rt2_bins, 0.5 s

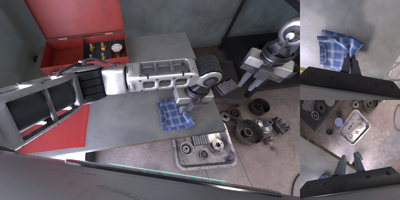R 445 -279 87, -1 0 -100, -39 -92 0, 24. L 357 -80 14, -3 7 -100, 27 -96 -8, 5. Base. Head 8 60. Camera 106 9 496, 50 7 -87, 14 -99 0

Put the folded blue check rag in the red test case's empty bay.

0 128 128 128 128 128 128 200 126 132 142 121 125 126 254 128 128 128 128 128
